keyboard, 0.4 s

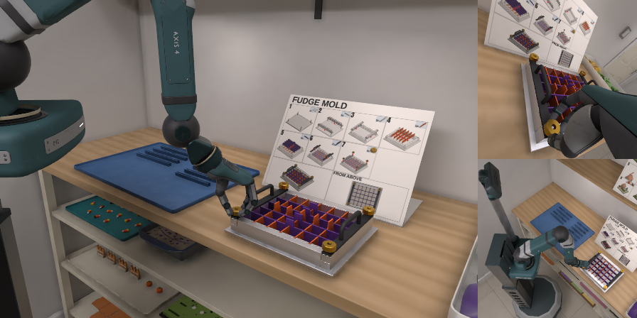R -7 396 790, 0 100 9, 99 -1 12, 12, tips 9 34 122, 24 65 125, 0 57 122. Base. Camera 1309, 0 33 95, 100 0 0

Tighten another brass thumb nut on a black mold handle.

> a1 f1 s1 x12 thumb 1 1 -1 index 0 -5 -2 middle 0 -3 -1
